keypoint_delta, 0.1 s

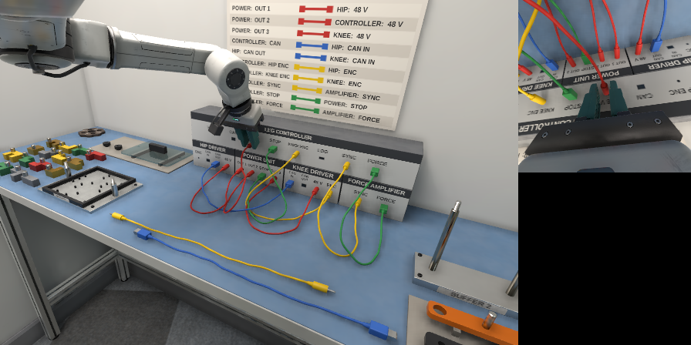R -13 274 758, 23 86 45, -89 0 45, 23. Base. Camera 407, 2 44 90, 100 -4 0

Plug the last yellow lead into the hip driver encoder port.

R499495499
